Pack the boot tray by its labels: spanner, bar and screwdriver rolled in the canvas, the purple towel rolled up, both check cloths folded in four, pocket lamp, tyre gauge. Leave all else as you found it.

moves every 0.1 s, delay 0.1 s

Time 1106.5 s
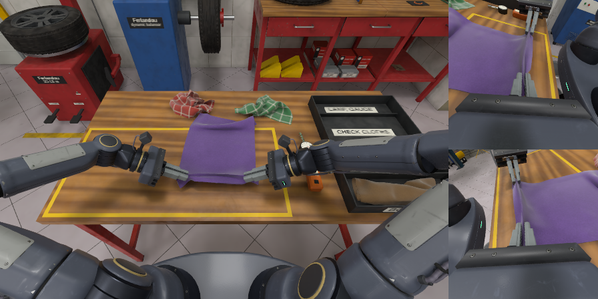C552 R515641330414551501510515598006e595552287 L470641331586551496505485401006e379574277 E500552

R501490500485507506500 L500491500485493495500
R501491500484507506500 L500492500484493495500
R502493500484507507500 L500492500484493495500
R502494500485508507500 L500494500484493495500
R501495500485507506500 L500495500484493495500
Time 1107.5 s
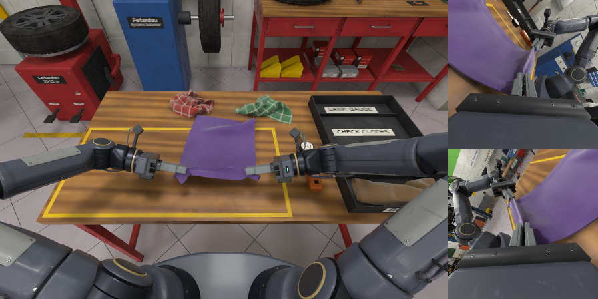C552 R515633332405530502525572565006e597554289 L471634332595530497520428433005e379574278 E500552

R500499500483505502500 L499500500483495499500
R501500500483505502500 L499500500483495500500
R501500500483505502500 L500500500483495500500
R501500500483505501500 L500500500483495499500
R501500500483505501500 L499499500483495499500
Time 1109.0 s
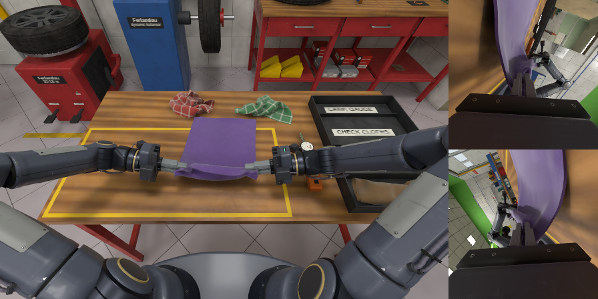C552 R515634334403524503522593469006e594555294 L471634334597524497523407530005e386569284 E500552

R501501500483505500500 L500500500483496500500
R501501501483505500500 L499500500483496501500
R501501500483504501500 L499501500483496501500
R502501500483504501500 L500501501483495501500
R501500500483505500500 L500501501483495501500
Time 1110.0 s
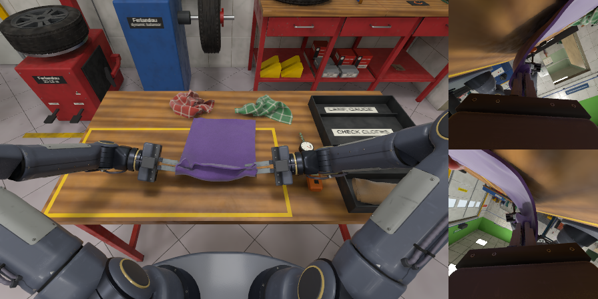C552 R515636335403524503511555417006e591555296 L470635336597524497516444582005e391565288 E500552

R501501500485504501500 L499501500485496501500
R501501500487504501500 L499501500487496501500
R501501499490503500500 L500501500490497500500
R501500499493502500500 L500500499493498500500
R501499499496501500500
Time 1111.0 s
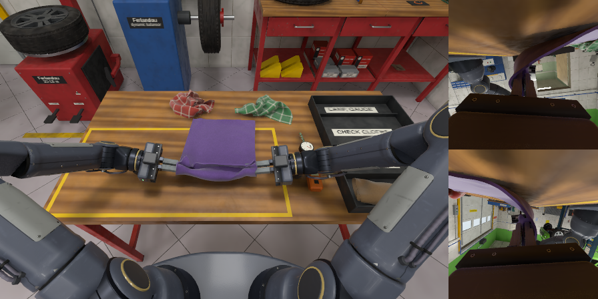C552 R515636335403524503503524403006e589555297 L471636336597524498508475597005e393564290 E500552

R500499499484504501500 L500499500484496501500
R501499500483504500500 L499499500482496500500
R501499500483504500500 L499499499483496500500
R500499500483504501500 L500499499483496501500
R500499500483505501500 L500499500483496501500
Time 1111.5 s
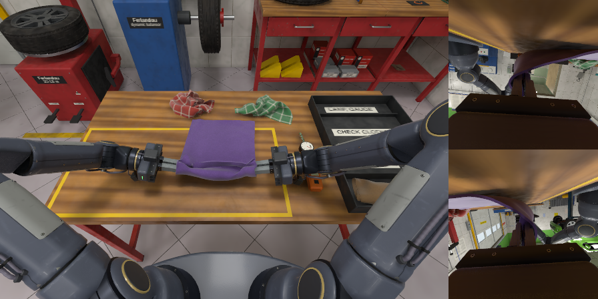C552 R515636336403524503496498400006e588554298 L470636336597524497502502600005e395562291 E500552

R501500500483505500500 L500500500483496501500
R501500500483504500500 L500500500483496501500
R501499500483504501500 L500499500483495500500
R501499500482504501500 L500499500482495500500
R501499501483504500500 L500499500483496501500e501500501
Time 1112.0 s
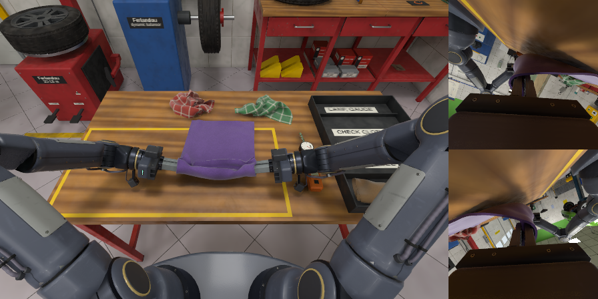C552 R515636336403524503488462408006e586554299 L471636337597524498493538592005e398561292 E500552

R500499501483505500500 L499499500483496501500
R500499500483505501500 L499500500483496501500
R501500499483504501500 L500500500483496501500
R501500500483504500500 L500500500483495501500
R501500500483505500500 L500500500483495501500
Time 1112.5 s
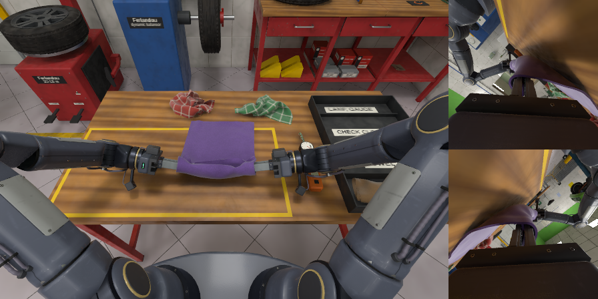C552 R515636337403524503481435427006e584553300 L470636338597525497486565574005e399560293 E500552

R501500500483505500500 L499500500483495501500
R500500500483505500500 L500500500483496501500
R500501500483505500500 L500500500483496501500
R501501500483504500500 L500501500483495501500
R501501500483504500500 L500501501483495502500
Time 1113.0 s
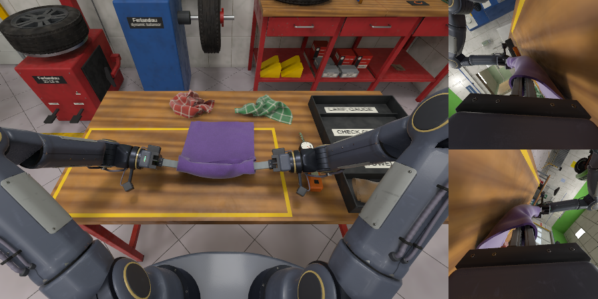C552 R515637337403525504476415453006e583553300 L470637338597525497479585548005e402559294 E500552

R501501500483505500500 L500501501483496502500
R500501500483505500500 L500501500483496501500
R500502500482504500500 L500502500483495501500
R500502501483504500500 L500502501483495501500
R500502501483505499500 L500502500483495501500
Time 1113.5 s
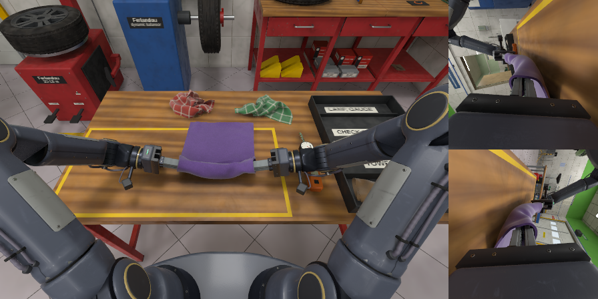C552 R515638338404526503473405482006e581553301 L470638339596527497474595519005e404558296 E500552

R500502501483505499500e492499503 L499502500483495502500
R501502501483505499500 L499502501483495502500
R501503501483505499500 L500503502484495502500
R500504501483506498500 L500504501484495503500
R500505501483506498500 L500505501483495504500
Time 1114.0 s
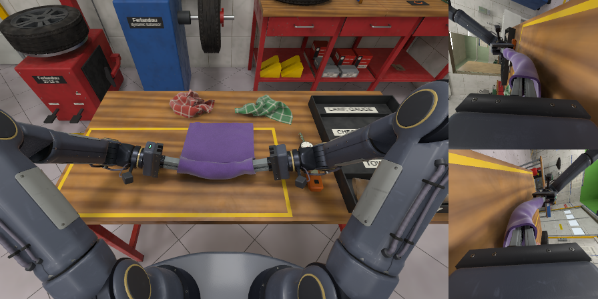C552 R515640339404529503472406519006e578552302 L470640340596529498471594483005e406558298 E500552

R500506501484505498500 L500506501484495503500
R501506502485505498500 L500507502485495503500
R501505501488504498500 L500505501487496503500
R500504500491503499500 L500503500490497502500
R500503500493502499500 L500503500494498501500
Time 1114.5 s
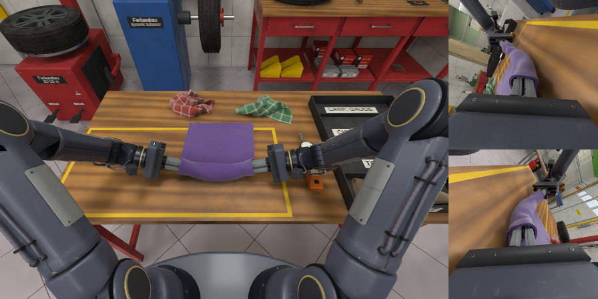C552 R515643340406534503472417548006e576553304 L470643341594533497469583453005e409558300 E500552

L500501500497499501500
R500500499
hold
hold
R501501500499501498500 L500501500499499502500
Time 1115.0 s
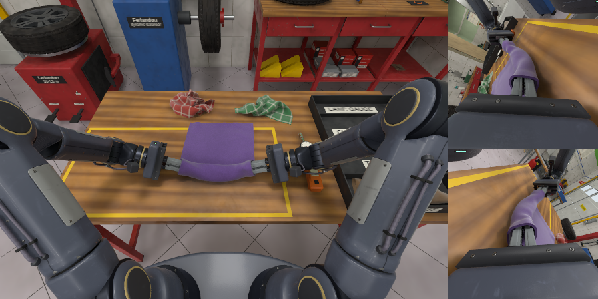C552 R515644340406535503472420553006e575553305 L470644341594535497469580448005e410558301 E500552

R501502500498501496500 L500502500498499504500
R501503500497501493500 L500503500498499507500
R501504500496502491500 L500504500497499509500
R501503500497501493500 L499503500498499508500
R500502500499501496515 L499501500499499505514
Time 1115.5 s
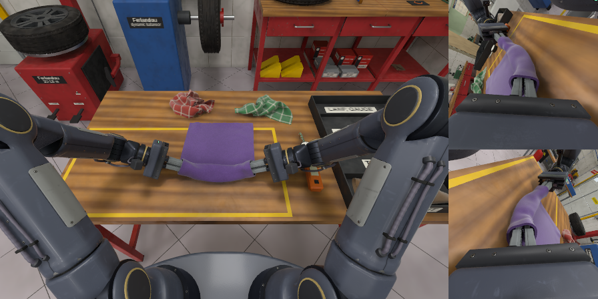C552 R515646341410544503465426558006e573551303 L471646342590544497462574445005e412555300 E500552

R500501500499501498507 L499500500499499502508
hold
R501499499500500499500
hold
R500499499
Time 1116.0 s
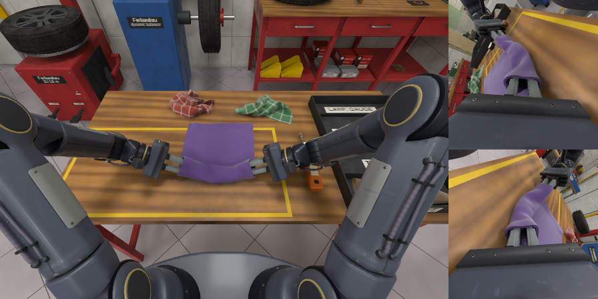C552 R515646341412547503464428559013e571550302 L470646342588547497460572443013e413554299 E500552

hold
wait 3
R503499499 L497499499
R507497499 L494498499
R511496499 L490497499
R513495499 L487496499
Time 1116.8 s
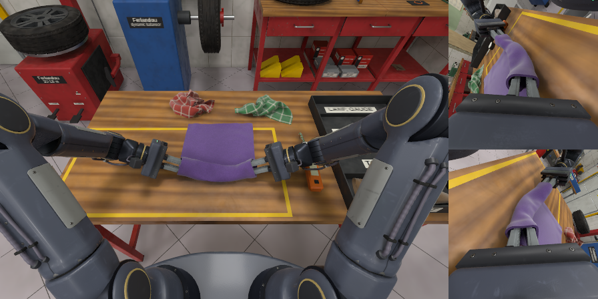C552 R517646341412547503463428559013e572549301 L469646342588547497460572443013e413554298 E500552

R514494499 L486494500
R514494498 L487493500
R513494498500500498500 L488493500500500502500
R512492499500499496500 L488494500500500504500
R511491499500499495500 L489492500501501505500
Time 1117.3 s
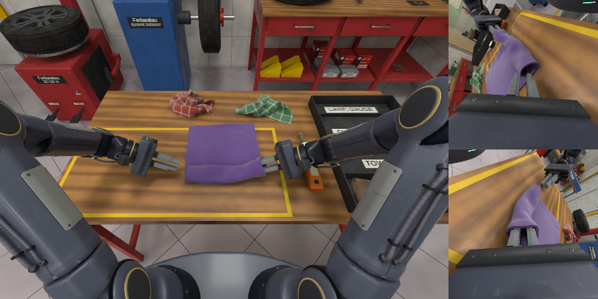C552 R524643340413549503462429559013e574548298 L461643342587549498459571443013e412552296 E500552

R511492499500500494500 L489490499501501506500
R510492498500500494500 L491490499500500506500
R509492498500500495500 L493492499500500505500
R506494499500500496500 L495494499500500504500
R504496499 L497496499500500503500
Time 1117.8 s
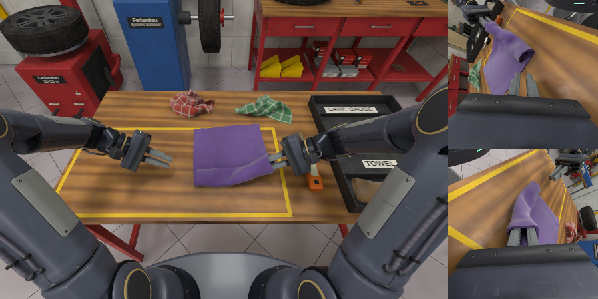C552 R530638340418558503455433559013e573543291 L456638342582557497451567444013e414548291 E500552

R502498499500500499500 L498498499
hold
hold
hold
hold
L501500499517512500508
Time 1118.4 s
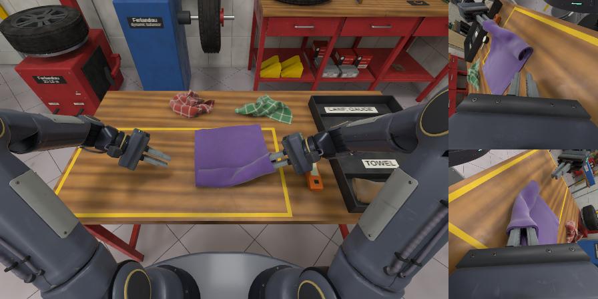C552 R531638340419559503454434559013e573542290 L455638342581559497450566444013e415547289 E500552

L501500499533523499516
L500499499538527498500
L500499500538527499521
L500499500539528499500e489504497
L500499499538528499507
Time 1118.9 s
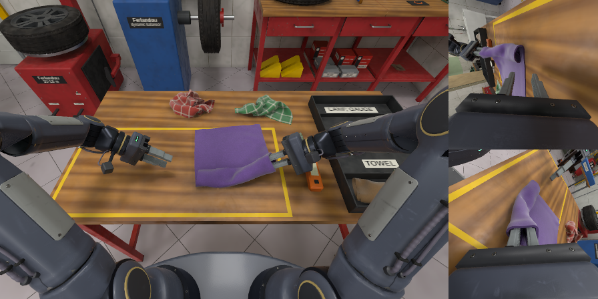C552 R531638340419559503454434559013e573542290 L455638342581559498442580515036e412548288 E500552

L500499499539528499500
L500499499539528499508
L500499499539528499500
L500500499538528498507
L501500499538528498500
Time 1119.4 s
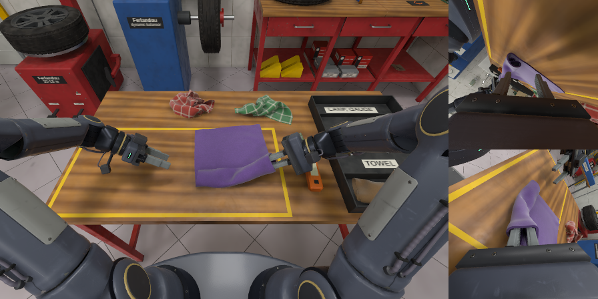C552 R531638340419559503454434559013e573542290 L455638342581559498473540588057e407550286 E500552

L501499499538527499508
L501499499538528499500
L500499499535526499500
L500499499521515499500
L500499499508506500500
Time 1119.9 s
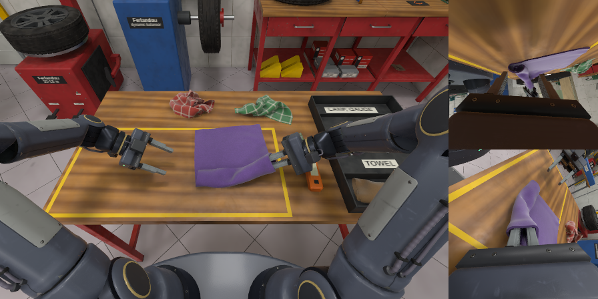C552 R531638340419559503454434559013e573542290 L455638342581559498521474594066e403552285 E500552

hold
hold
L500500499516511499507
L500500499533523499512e489507496
L500499499538527499500
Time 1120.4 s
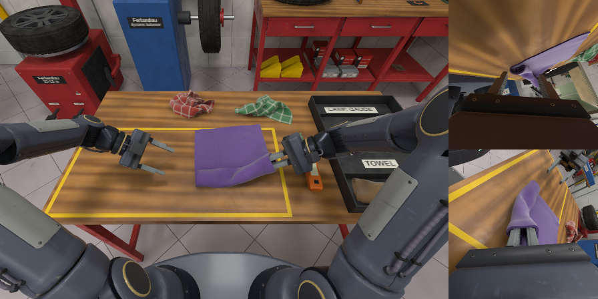C552 R531638340419559503454434559013e573542290 L455638342581559498534456583066e401552284 E500552

L500499499538528499500
L500499499538528499500
L500500499538527498500
L500500499538527498500
L500499499538528499500
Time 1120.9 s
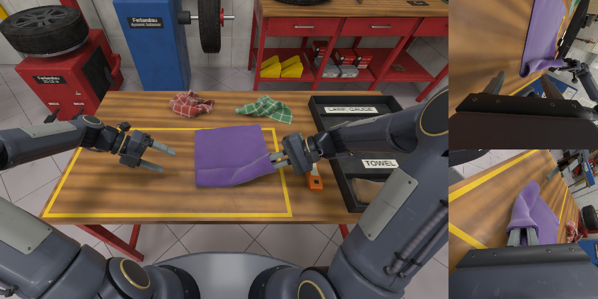C552 R531638340419559503454434559013e573542290 L455638342581558498558419508078e395556282 E500552

L501499499538528499500
L501499499539528499500
L500499500538527499500
L500499499535525499500e486515496
L500500499522516499500e490511497
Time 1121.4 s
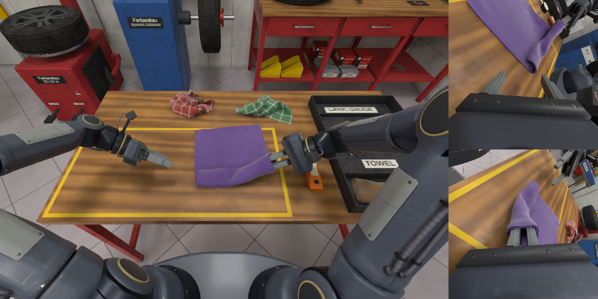C552 R531638340419559503454434559013e573542290 L455638342581559497539443427078e389561280 E500552

L500500499507505500500e497504500
L501499499501501500500
L501499499
L501499499500500500500
L505500498503502500500
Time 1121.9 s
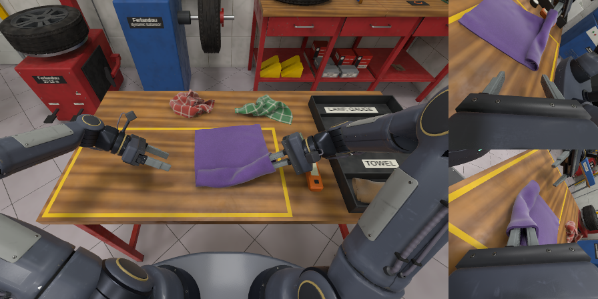C552 R531638340419559503454434559013e573542290 L455638342581558497531453417078e387564279 E500552

L511501496507504500500
L516503494510506501500
L520504492512508501500
L522504491513509501500
L522503492514509501500
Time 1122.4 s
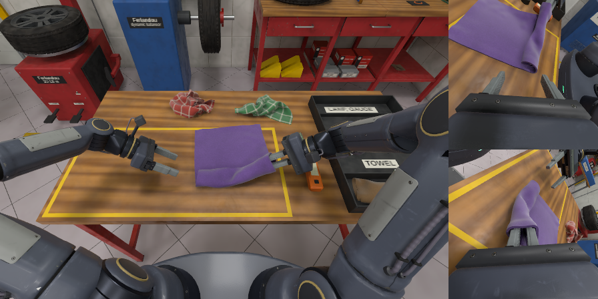C552 R531638340419559503454434559013e573542290 L462639340580559498523466409078e386565279 E500552

L521503492513509501500
L522503493513509500500
L521504494513509500500
L520505493513509501500
L520508494509506501500
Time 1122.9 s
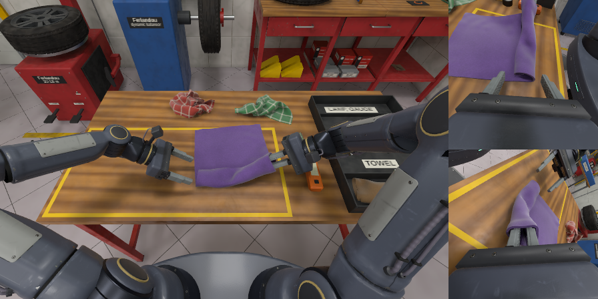C552 R531638340419559503454434559013e573542290 L475642336579561499505493400078e386567282 E500552

L518510496505503500500
L515512498
L512513499
L510510499
L506507499
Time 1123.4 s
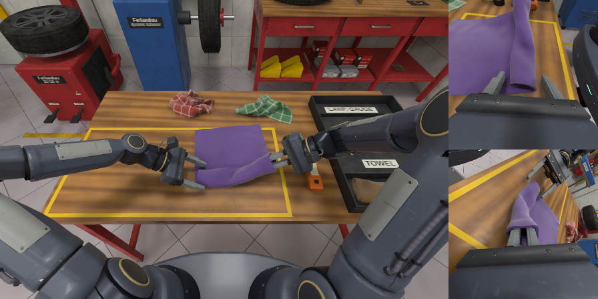C552 R531638340419559503454434559013e573542290 L483648335579561500500500400078e387572289 E500552

L503503499
L501501499
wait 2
L500499499500500500490
L500499498500500500481
L500499497
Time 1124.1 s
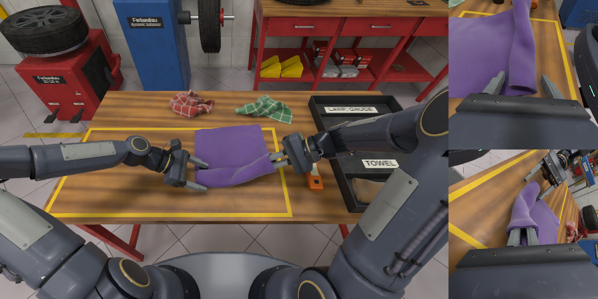C552 R531638340419559503454434559013e573542290 L484650335579561500500499400078e387573292 E500552

L500499497500500500476
L500499497
L500499498500500500490
L500499498
L500500498501500500490
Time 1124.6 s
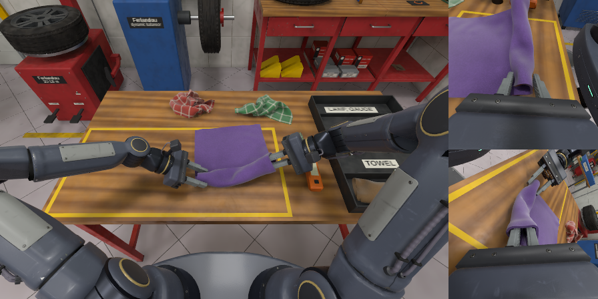C552 R531638340419559503454434559013e573542290 L484650334579561500500499400039e387572291 E500552

L500500497
L500500497500500500490
L501499497
L501499497500500500490
L501500497
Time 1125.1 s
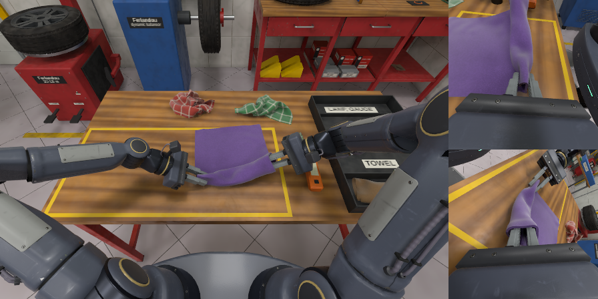C552 R531638340419559503454434559013e573542290 L484650333579561500500500400019e387572290 E500552

L500500497500500501494
L500500497500500501494
L501500498500500500495
L500500499500500500495
L500500499
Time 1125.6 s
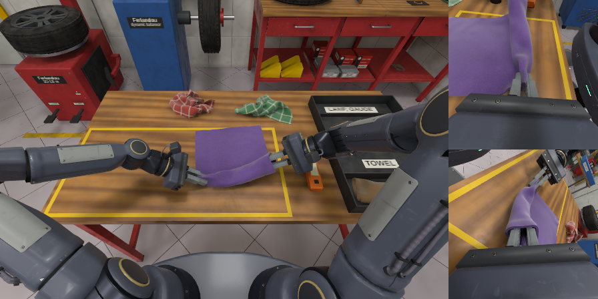C552 R531638340419559503454434559013e573542290 L484650332579561500500500400009e387572290 E500552

hold
hold
hold
R501501500501500502497
R503503500502499505496
R504504499503498507500
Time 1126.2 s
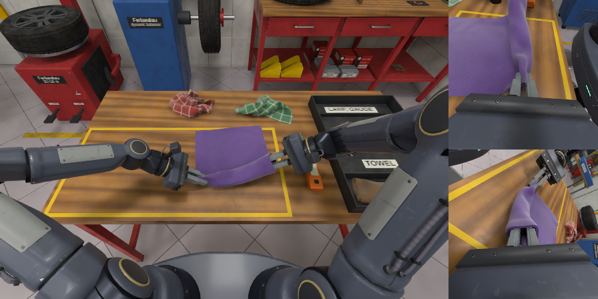C552 R531638341418557503455432558013e573542290 L484650332579561500500500400009e387572290 E500552

R505503498503498507500
R508501498502499504500
R511498499
R512497499
R512496499
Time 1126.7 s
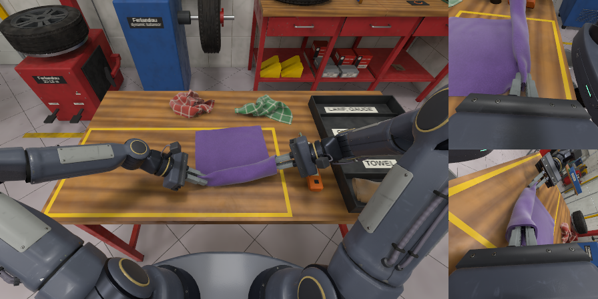C552 R535639340414550503459427555009e577546294 L484650332579561500500500400009e387572290 E500552

R513496500
R514495500500500500500
R513495499
R512496499
R512496500
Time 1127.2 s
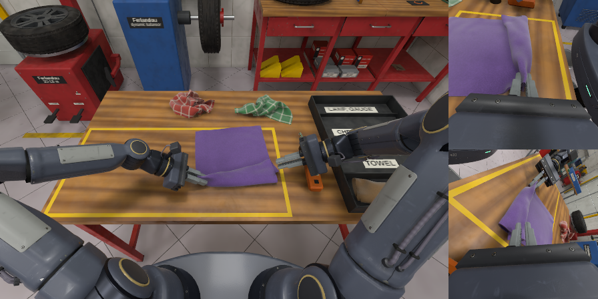C552 R542637340414550503459427555008e578546293 L484650332579561500500500400009e387572290 E500552

R511496500
R510496500
R508496499
R506498499
R504499499
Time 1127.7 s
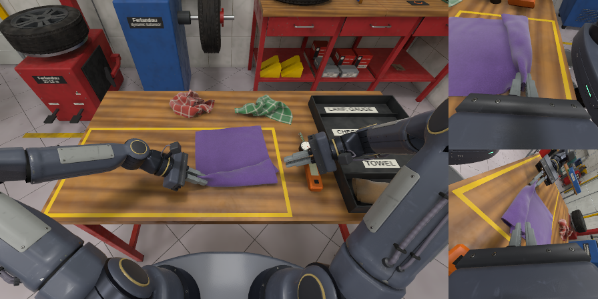C552 R547635341414550503459427555008e579546292 L484650332579561500500500400009e387572290 E500552

R502499499
R501499499
hold
hold
R497499499502498499505 L496500499
R493499500504496498510 L491500499
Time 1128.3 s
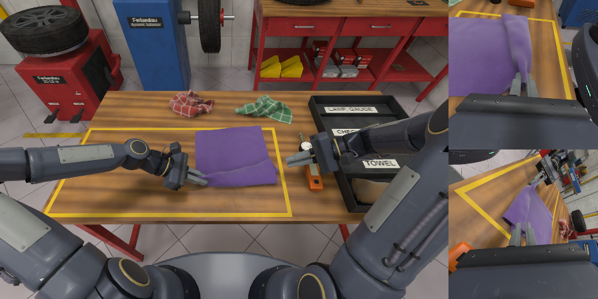C552 R548635341414550503459427555008e580546292 L484650332579561500500500400009e387572290 E500552

R489500500505494496500 L486499499
R487500500506493495516 L483499499
R486499500506492495500 L482499499
R486499500506492496506 L484499499
R488499500506493496500 L485499499
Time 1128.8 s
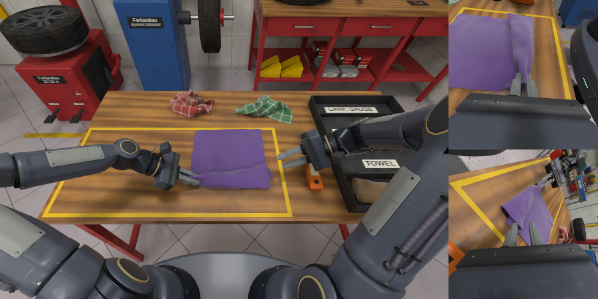C552 R542635341417556498448426542024e577544291 L477649332579561500500500400009e384572285 E500552

R490500500505494496500 L486499499
R492499500503495497500 L490499500
R494499500502497498500 L493500500
R498499499502499499500 L497500499
R500499499501500500505
